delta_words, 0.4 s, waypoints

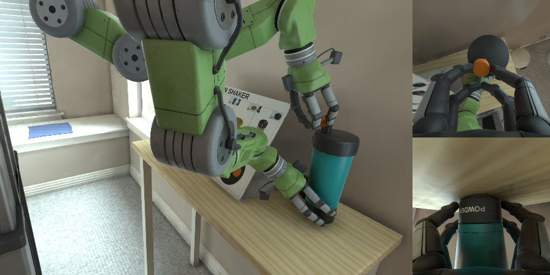R 313 391 585, 79 61 -6, 8 0 100, 74, tips 18 -48 147, 18 42 146, -18 42 147, -18 -44 147. L 262 167 587, 42 90 11, 25 0 -97, 24, tips 18 20 146, 18 -21 146, -18 -6 142, -18 6 142. Base. Camera 420, 2 35 94, 100 -5 0

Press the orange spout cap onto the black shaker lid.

R right 0 tipaway 0 close 2t500500500i500497500m500498500r500506500 L right 9 down 3 away 2 tipnear 1 close 15t500483493i500523491m500506496r500493497 B500500500
